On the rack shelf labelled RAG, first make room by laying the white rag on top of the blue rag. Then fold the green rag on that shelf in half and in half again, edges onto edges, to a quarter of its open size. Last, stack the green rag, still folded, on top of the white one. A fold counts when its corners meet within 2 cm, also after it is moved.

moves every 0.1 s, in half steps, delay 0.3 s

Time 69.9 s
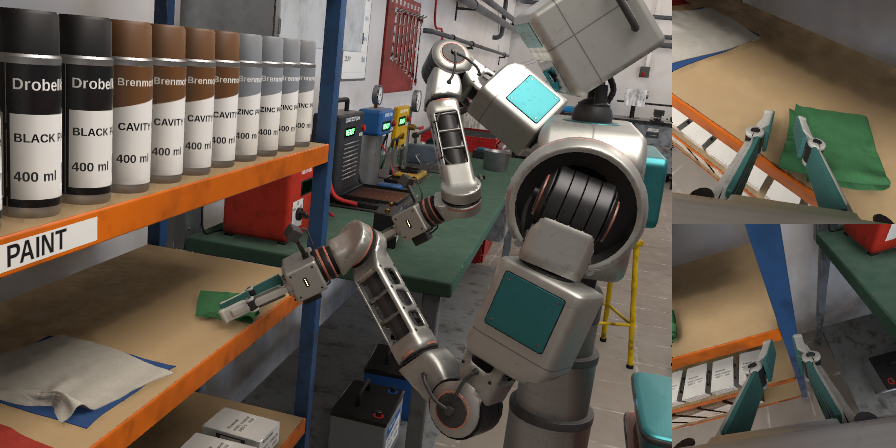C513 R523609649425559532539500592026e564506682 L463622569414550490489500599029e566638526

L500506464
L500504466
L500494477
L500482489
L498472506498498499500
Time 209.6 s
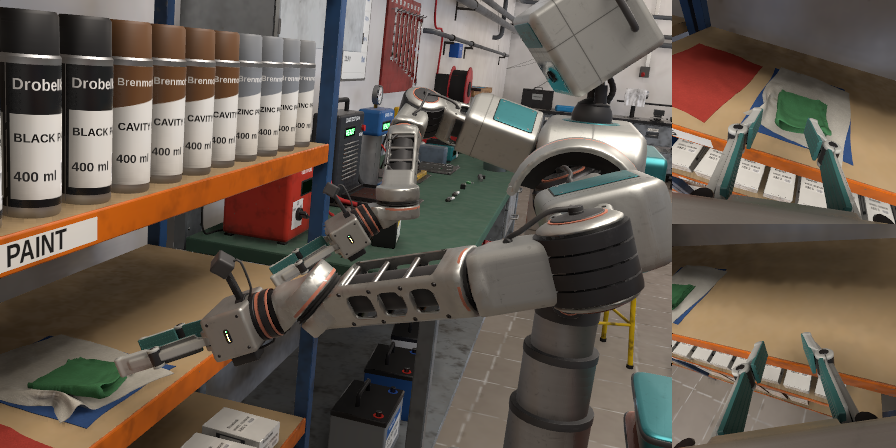C513 R484609590419558490488500599050e551533670 L445608483411544516518500598060e571549433

done
